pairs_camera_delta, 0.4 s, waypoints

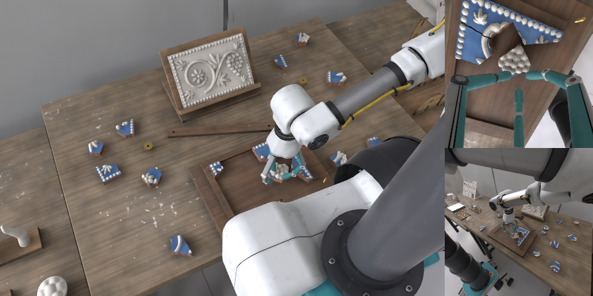R 149 73 1054, 0 55 83, 28 80 -53, 30, tips 0 -21 200, 18 10 200, -19 11 199. Base. Camera 997, 0 -55 -84

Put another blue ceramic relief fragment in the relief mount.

position x=-5 y=+10 z=-5 rotation rx=+0.0 ry=-10.3 rz=-15.6 grip=-13 thumb thumb_x=+0 thumb_y=+6 thumb_z=+0 index index_x=-6 index_y=-3 index_z=+0 middle middle_x=+6 middle_y=-3 middle_z=+0 | base forward=+0 left=+0 turn_left=+0.0
